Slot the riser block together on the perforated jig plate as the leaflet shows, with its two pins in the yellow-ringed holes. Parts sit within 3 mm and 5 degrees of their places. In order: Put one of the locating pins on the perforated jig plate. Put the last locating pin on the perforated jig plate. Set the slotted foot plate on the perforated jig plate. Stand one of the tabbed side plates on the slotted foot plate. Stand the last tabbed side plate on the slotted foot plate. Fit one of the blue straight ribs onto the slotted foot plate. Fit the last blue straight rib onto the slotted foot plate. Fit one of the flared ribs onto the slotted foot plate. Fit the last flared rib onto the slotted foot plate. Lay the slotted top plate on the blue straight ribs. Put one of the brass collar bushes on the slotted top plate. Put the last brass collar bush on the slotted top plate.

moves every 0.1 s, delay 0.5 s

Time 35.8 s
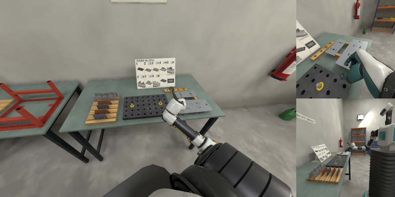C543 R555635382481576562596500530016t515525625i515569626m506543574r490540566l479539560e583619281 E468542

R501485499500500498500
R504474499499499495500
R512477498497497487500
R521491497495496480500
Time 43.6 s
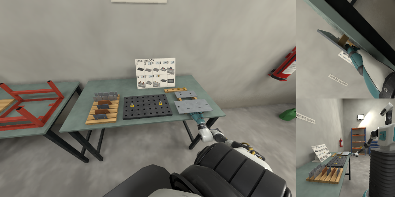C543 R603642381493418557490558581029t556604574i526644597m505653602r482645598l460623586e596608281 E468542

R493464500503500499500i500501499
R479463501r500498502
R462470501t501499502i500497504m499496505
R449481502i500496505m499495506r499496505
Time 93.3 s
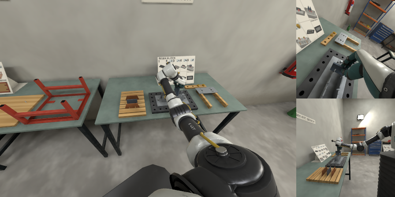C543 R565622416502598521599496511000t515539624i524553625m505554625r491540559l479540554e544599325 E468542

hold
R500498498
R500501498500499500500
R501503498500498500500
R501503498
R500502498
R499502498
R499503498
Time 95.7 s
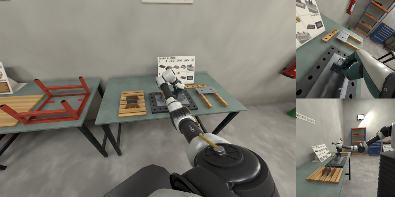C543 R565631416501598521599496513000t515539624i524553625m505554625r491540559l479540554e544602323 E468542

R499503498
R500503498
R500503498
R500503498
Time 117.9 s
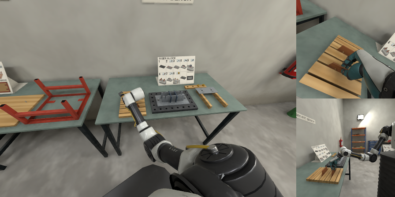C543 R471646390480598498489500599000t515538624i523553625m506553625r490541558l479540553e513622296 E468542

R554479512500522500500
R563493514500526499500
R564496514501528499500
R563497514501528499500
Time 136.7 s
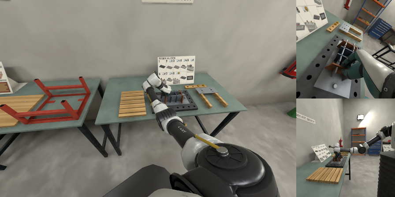C543 R540640413501598520600497506000t515539624i525553626m507554625r490540561l479539554e527602322 E468542

Rt500499500i500501500m500501500
Rt500497500i500503500m500503500
Rt500496500i500505500m500505500
Rt500492499i500511499m500509500r500500502l500500502
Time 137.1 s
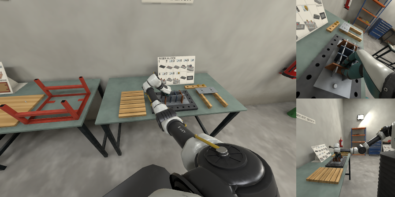C543 R540641413501598520600497506000t515539624i525553626m507554625r490540561l479539554e527603321 E468542

Rt500494500i499508500m500506501l500500503
Rt500497500i499505500m499503500r500500502
Rr500500502l500500503
R500495498r500500502
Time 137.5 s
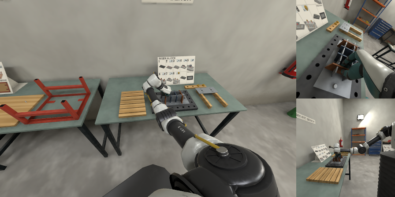C543 R540641413501598520600497506005t515536625i525555626m507557625r490540561l479539554e527602322 E468542

R500492498r500500502
R500484498i500499500l500500501
R499478499r500500501
R499470499
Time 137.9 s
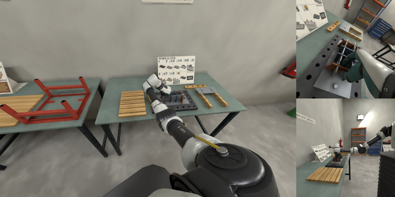C543 R540641413501598520600497506019t515530624i524564626m506563625r490540563l479539557e527602322 E468542

R500466499
R500469498
R500477498
R500487498
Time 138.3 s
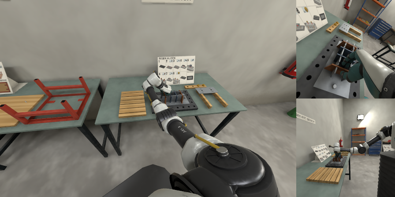C543 R540637413501598520600498506018t515530624i524563626m506563625r490540565l479539559e527602322 E468542

R500494499
hold
hold
hold
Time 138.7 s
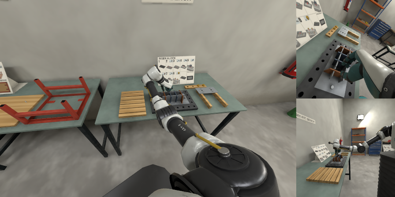C543 R540626413501598520600498506018t515530624i524563626m506563625r491540566l479539559e527600324 E468542

hold
B498498501
B496494502
B495490504
B493488505
B491485506
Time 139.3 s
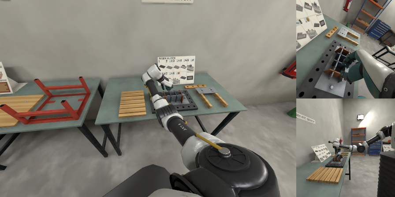C543 R540624413501598520600497506018t515530624i524563626m506563625r491540566l479539559e527599324 E468542

B489481507
B487478508
R500498498 B485476509
B484473510
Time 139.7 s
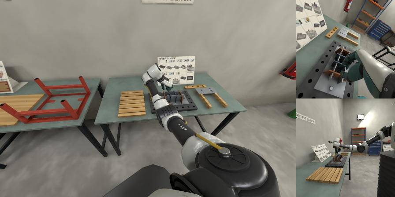C543 R540624413501598520600497506018t515530624i524563626m506563625r491540566l479539559e527599324 E468542

B482470512
B481467513
B480465513
B479464514
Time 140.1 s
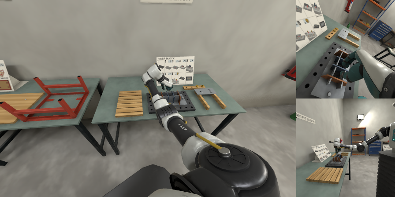C543 R540624413501598520600497506018t515530624i524563626m506563625r491540566l479539559e526599324 E468542

B477462515
B476460516
B475458516
B474457516
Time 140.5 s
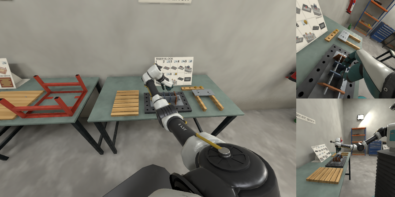C543 R540624413501598520600497506018t515530624i524563626m506563625r491540566l479539559e526599324 E468542

B474456517
B474455517
B474454518
B474455517
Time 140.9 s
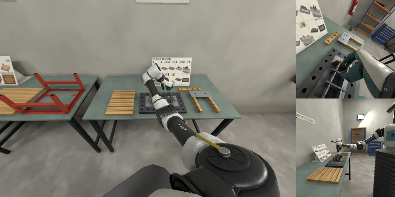C543 R540624413501598520600497506018t515530624i524563626m506563625r491540566l479539559e525599324 E468542

B473454518
B473454518
B473455518
B474455517
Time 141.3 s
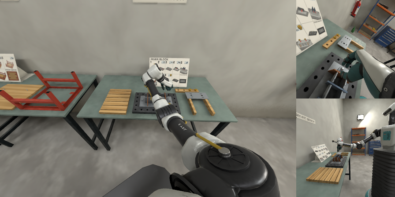C543 R540624413501598520600498506018t515530624i524563626m506563625r491540566l479539559e525599324 E468542

B474456517
B475457516
B476459516
B477460515
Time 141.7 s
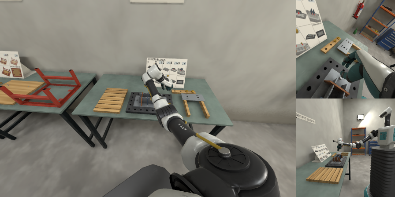C543 R540624413501598520600498506018t515530624i524563626m506563625r491540566l479539559e525599324 E468542

B478462515
B478464514
B480467513
B481469512
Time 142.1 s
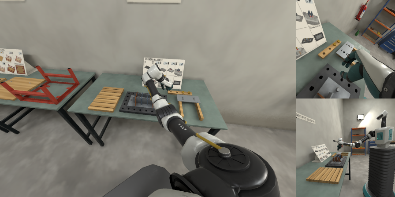C543 R540624413501598520600497506018t515530624i524563626m506563625r491540566l479539559e524599324 E468542

B483471511
B485474510
B486476509
B488479508
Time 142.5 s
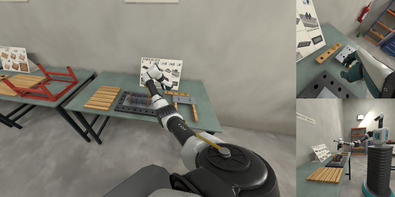C543 R540624413501598520600498506018t515530624i524563626m506563625r491540566l479539559e525599324 E468542

B490482507
B492486506
B493490504
B495492503
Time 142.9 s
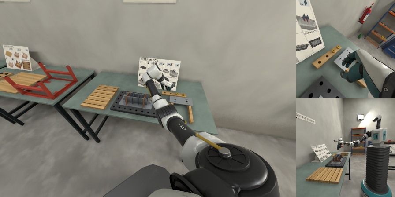C543 R540624413501598520600498506018t515530624i524563626m506563625r491540566l479539559e525599324 E468542

B497495502
hold
hold
hold
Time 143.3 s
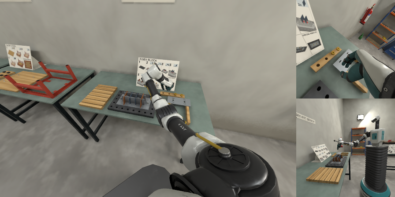C543 R539624413501598520600498506018t515530624i524563626m506563625r491540566l479539559e525599324 E468542

hold
hold
R504500498500496500500t500497500i500504500m500504500
R508501497499490499500t500485500i500516500m500516500
